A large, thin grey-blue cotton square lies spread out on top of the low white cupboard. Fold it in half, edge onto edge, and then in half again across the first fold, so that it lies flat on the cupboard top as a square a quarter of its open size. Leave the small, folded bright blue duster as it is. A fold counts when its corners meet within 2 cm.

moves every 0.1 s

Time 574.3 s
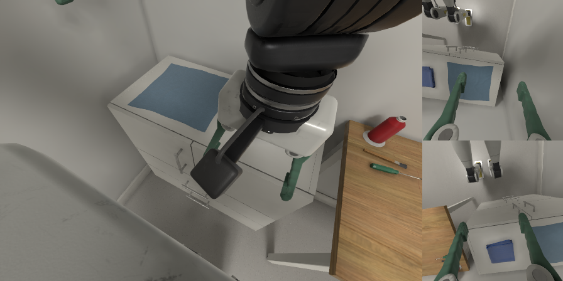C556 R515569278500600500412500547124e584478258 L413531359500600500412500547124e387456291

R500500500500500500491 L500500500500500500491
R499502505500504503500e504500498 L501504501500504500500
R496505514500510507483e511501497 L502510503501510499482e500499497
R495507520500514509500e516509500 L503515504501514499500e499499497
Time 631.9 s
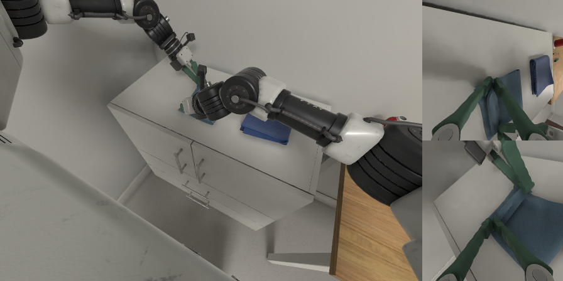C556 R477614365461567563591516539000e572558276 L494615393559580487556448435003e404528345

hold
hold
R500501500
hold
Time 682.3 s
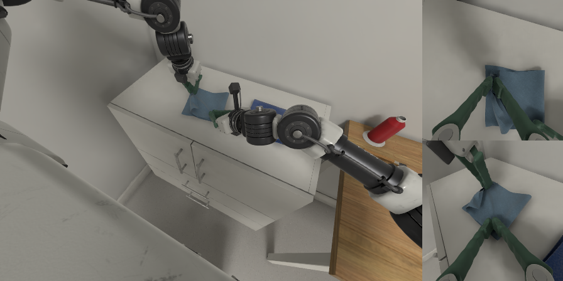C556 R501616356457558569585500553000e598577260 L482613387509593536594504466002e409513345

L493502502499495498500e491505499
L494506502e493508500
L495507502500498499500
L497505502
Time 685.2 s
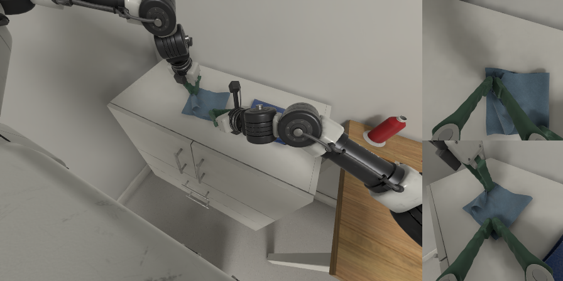C556 R501615357457558569585500552000e598576261 L482617389514593535592500462002e406517345

R508490529501513500507
R499496534501515501500
R490503533501515501500
R490507520500510500500
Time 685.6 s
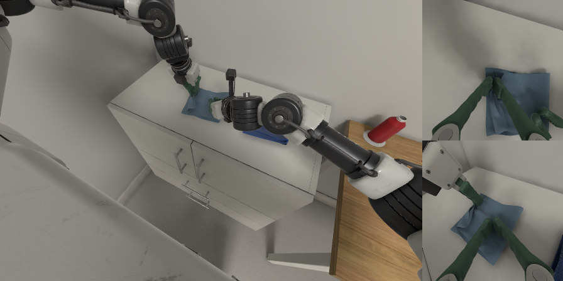C556 R501613371472558577594501534004e587575266 L482618389514593535592500462002e406517345

R495509506500504500500
R499507500
R500505499501500500515
R497503499
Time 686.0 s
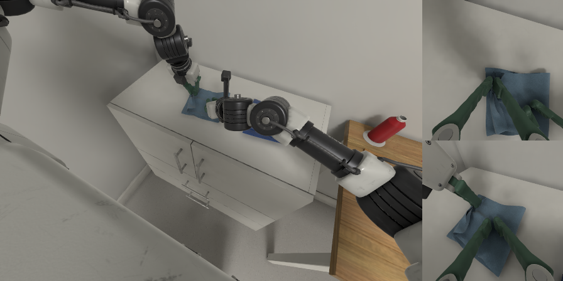C556 R500616372474557578595501531011e584576267 L482618389514593535592500462002e406517345

R493502498500500500522
R493502498
R493503498500500500522
R493503498
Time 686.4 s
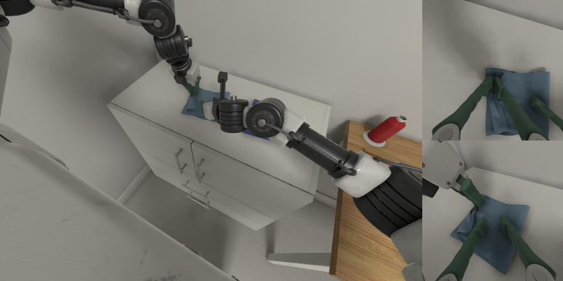C556 R497616371474557578595501531041e583576267 L482618389514593535592500462002e406517345

R492503498499500500522
R492503498
R493503498499500500521
R493504498
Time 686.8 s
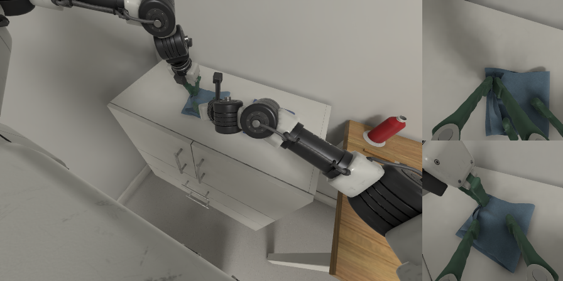C556 R493616370474557578595501531070e580576268 L482618389514593535592500462002e406517345

R493504498500500500522
R493503498
R492503498499500501522
R492503498
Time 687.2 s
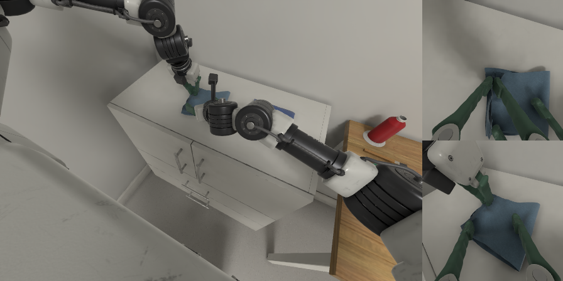C556 R490616369474557578595501531099e578576268 L482618389514593535592500462002e406517345

R493503497500500500521
R493503497
R493502498
R496501499
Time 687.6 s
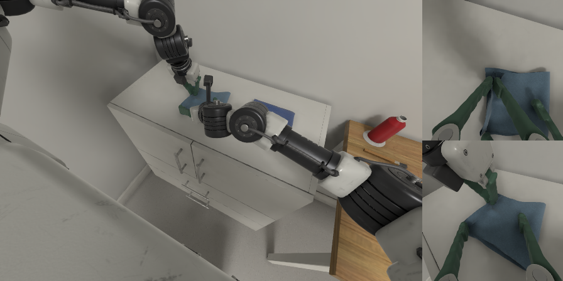C556 R487616368475557578595500531120e576577269 L482618389514593534592500462002e406517345

R497500499
R498493498
R499485497499500501490
R502477494499500500492
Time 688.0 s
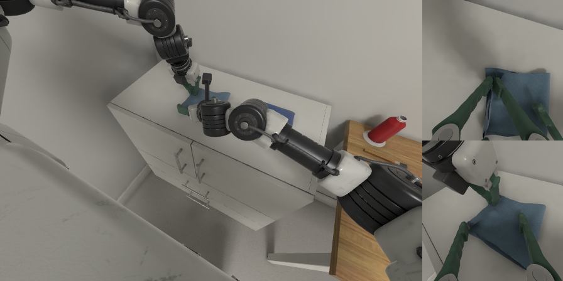C556 R486613367474557578595501531120e576576269 L482618389514593534592500462002e406517345

R504472490500500500480
R505476488
R505483489
R504492494
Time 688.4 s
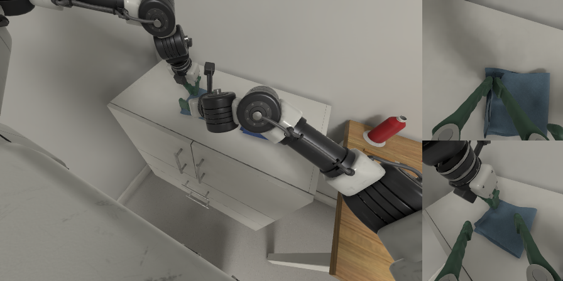C556 R488603362474557578595501531100e578576268 L482618389514593534592500462002e406517345

R501498498
R500500500
hold
hold
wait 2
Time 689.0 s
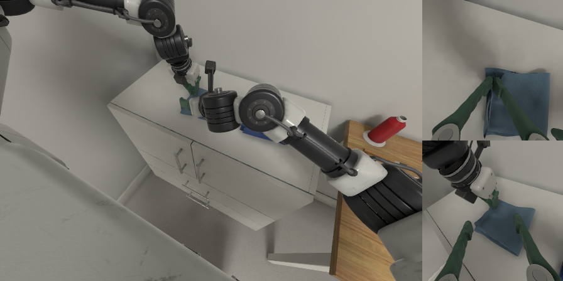C556 R489602362474557578595501531100e578576268 L482618389514593534592500462002e406517345

R484506501501503500470
R472511502501505500460
R482513505501504500460
R502513508501502501460 L500501501
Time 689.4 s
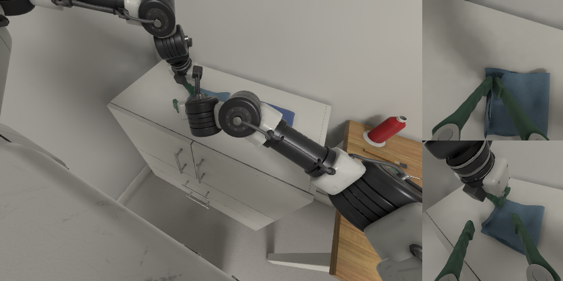C556 R482606363478556580597500526087e572576270 L482618389515593534592500462002e407517345

R511513511501500501460
R509512513500500500460
R502512512500500500460
R497512509500499500463 L499501500
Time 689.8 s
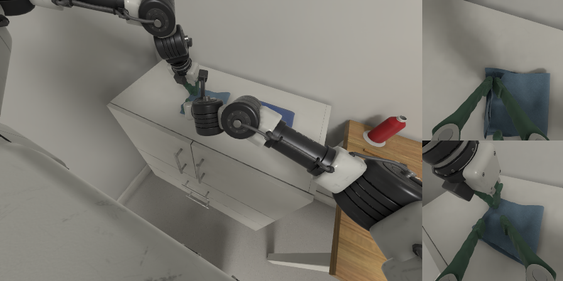C556 R485611368478556580597501525030e573574270 L482618389514593534592500462002e406517345

R498511506
R500510505500500500500 L500501500500500500510
R500508503
R499505500 L500500500500500500520
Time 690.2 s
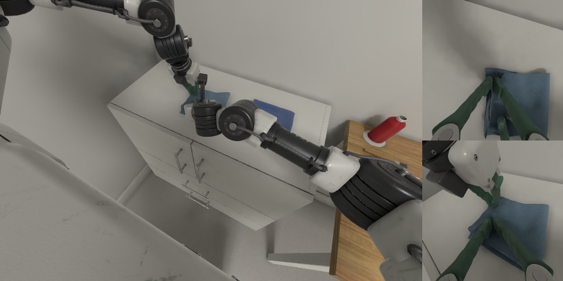C556 R484616370478556580597501526004e572574270 L482618389515593534592500462003e406517345

R499503499 L500499500
L501497500500500500513
L500492500
L501486501500501500500
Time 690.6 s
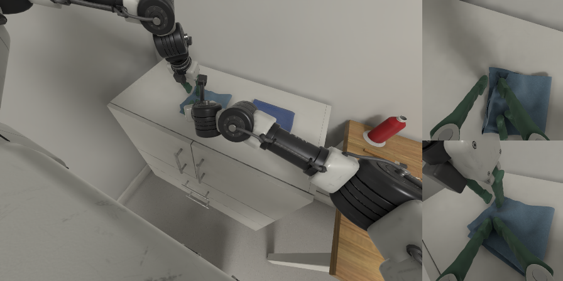C556 R484616370478556580597501526004e572574270 L482616389514593534592500462026e406516344

L505482500498502501500
L510481500497502502500
L518486502497502502500e519494503
Re499503498 L524493503497503501500
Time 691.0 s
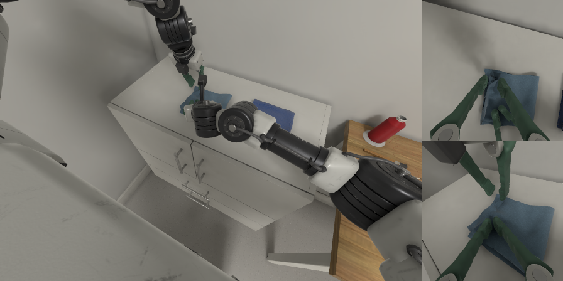C556 R484616370478556580597501526004e572575271 L487608390514594531591500459026e410512345

L522500503498503501500
L518502502498502501500
L510501501
hold
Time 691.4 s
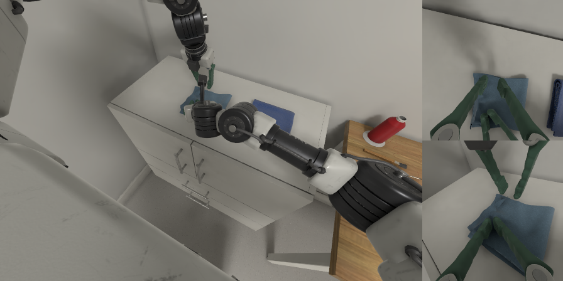C556 R484616370478556580597501526004e571575270 L494609390513595527590500456026e419512346

hold
R497502500500500500514 L501502498500504500495
R495502499500500500526 L504504496499508501489
R493502498 L505505495499509502500
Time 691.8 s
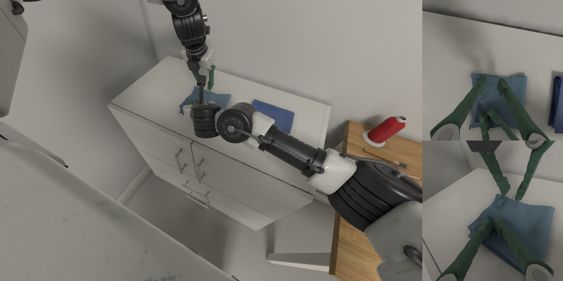C556 R483616370478556580597501526012e571576270 L495609390514595526587500451021e419512346

R493502498500500500531 L504505495499509502488
R494503499 L504505495498509501500
R495504499499500499518 L505506495498509501500
R494504499 L504511496
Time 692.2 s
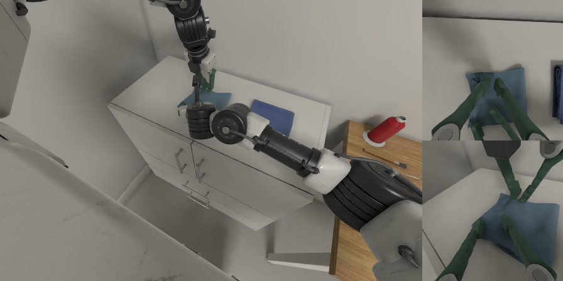C556 R480616369478556580597501526049e568575271 L497612387515596522580501439008e421512346

R494504499499500500520 L502516498
R494504499 L500515500
R494504499500500500518 L500512501500500500503
R494504499 L501508501500500500503
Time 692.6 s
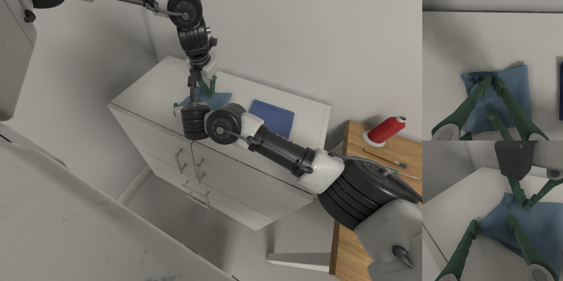C556 R477616368479556580597500526077e566575271 L498618387515596522579501439009e422515347

R495504499 L500505501500500500510
R497503499 L497503502
R498503500 L494503504500500500516
L493503505e493505501
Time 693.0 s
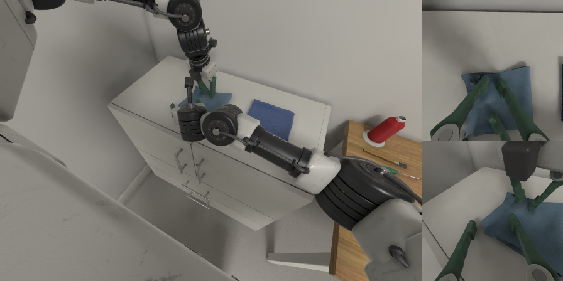C556 R475616368479555580597500526082e565575271 L497618388516596522579501438025e421515347

L493504506500500500521
L493504506
L493505505500500500521
L494505505
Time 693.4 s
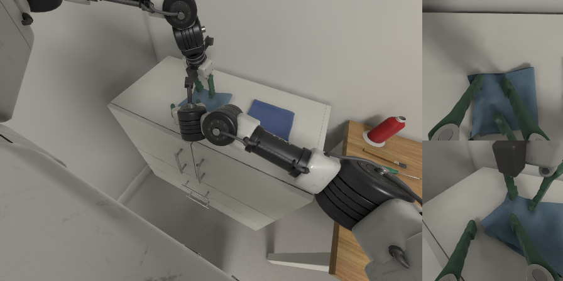C556 R475616368479555580597500526082e565575271 L494618390516596522579501438052e418516347

L493505505500500501522
L493506505
L492506506500500500521
L492506506
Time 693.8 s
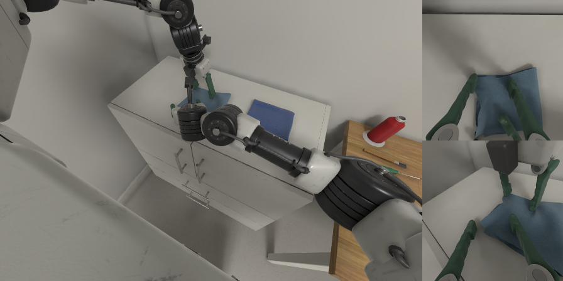C556 R475616368479555580597500526082e565575271 L492618392516596522578501438081e417516347

L492506506
L494504504
R499501500 L496502503
R499495499 L498496502
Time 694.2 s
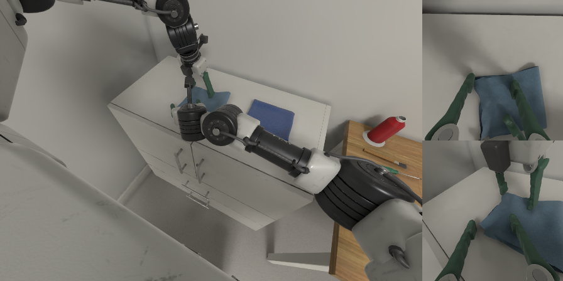C556 R475616368479556580597500526082e565575271 L490618393517596521579500438088e415516347

R500487497499500501494 L500488503500500501492
R505477490 L504477503
R509473483500500501480 L506471502500500501479
R513477480 L508474502e508488498
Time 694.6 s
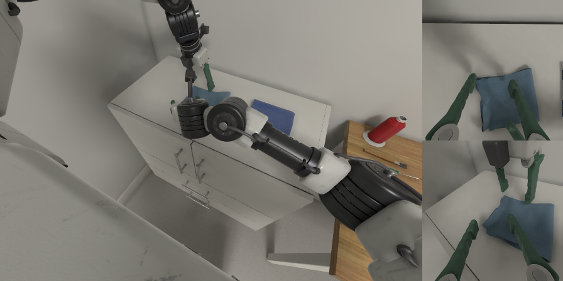C556 R477607363478556580597501526068e568576270 L491609394516596521579500438074e417511346

R513485481 L510483501e507493499
R509493489 L507492501e506497500
hold
R500500500
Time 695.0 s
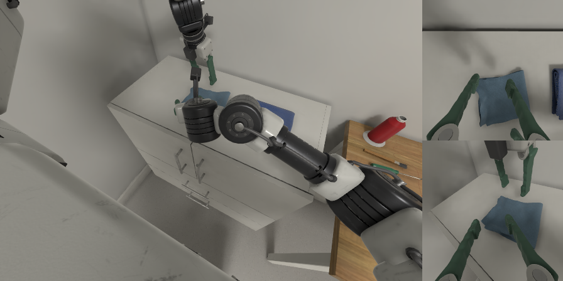C556 R481603358478556580597501526062e571579268 L494604394516596521579501438066e419509345

hold
R499501501500499500484 L499501499500500500497
R491501507500493500500 L497503496500503500500
R483501514501487500469 L495506493499505501494
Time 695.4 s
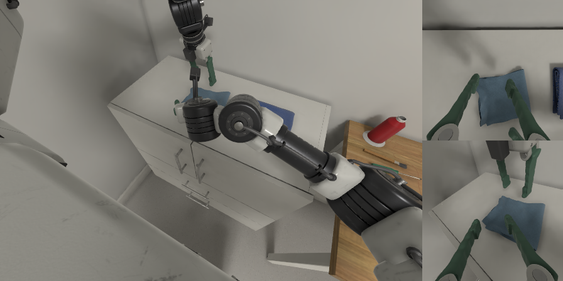C556 R479603359474556579595501530054e571578269 L493605393516596521577501437064e418509345

R481501516501484500500 L494508493498506501500
R483502515501483501474 L495509493498507501497
R485502513501482501500 L497510494498507501500
R487503510502482501477 L498510495498507501497
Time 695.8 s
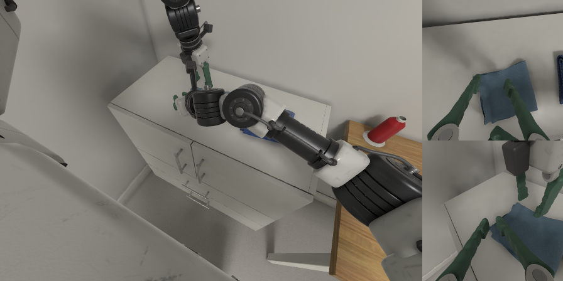C556 R471605366456555571585501552016e572572272 L491609390516597517571500429057e417510345

R490503507502483501500 L498510497499507501500
R493505504501485500500 L498511498499506501500
R495508502501490500500 L499514498499504501500
R496511501 L500516499
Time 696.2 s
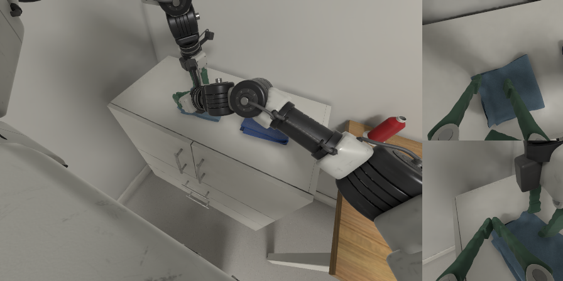C556 R468607368442553562573500569000e573569273 L491614389516598513564500423054e418512346

R498515501 L500515500
R499516501 L500512501
R499514500
R499512500 L499505500
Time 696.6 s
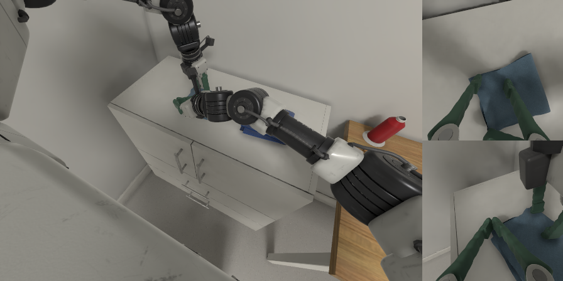C556 R467613369441553561572500569000e571572272 L491618389516598514564500423054e418514347

R500511501
R500510501
R502506500
R503503498
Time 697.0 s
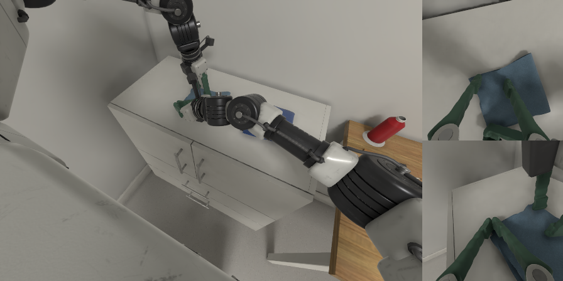C556 R467617368441553561572500569000e571574271 L491618389516598514564500423054e418514347

R504502497499500500500
R505502497
R505502497
R505502498
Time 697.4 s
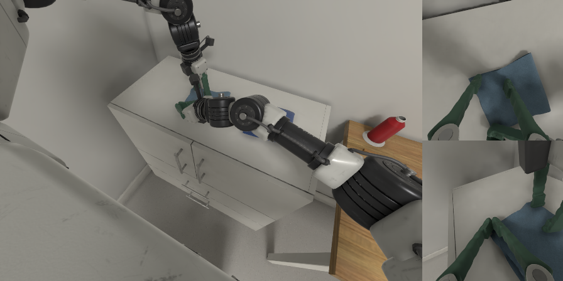C556 R469617367441553561572500569000e573574271 L491618389516598514564500423054e418514347

R503502498
R502501499
R501498500
R500494501
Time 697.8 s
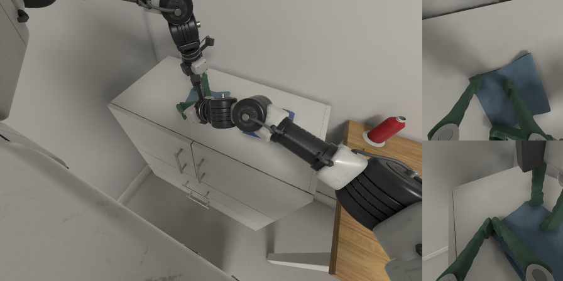C556 R470616366441553561572500569000e575574270 L491618389516598514564500423054e418514347

R500488501
R501482499e503496502 L499504500
R507478495 L500497500
R514477490 L500489501
